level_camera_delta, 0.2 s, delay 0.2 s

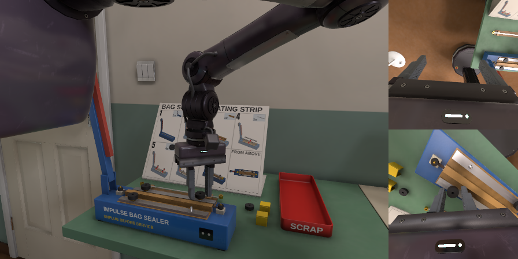R 13 254 548, 0 100 0, -95 0 -33, 32. L -388 -5 803, 0 100 0, 94 0 -34, 110. Base. Camera 341, 0 18 98, 100 0 0

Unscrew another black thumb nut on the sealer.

R500500500500596500500 L500499500500500500500 B500500500
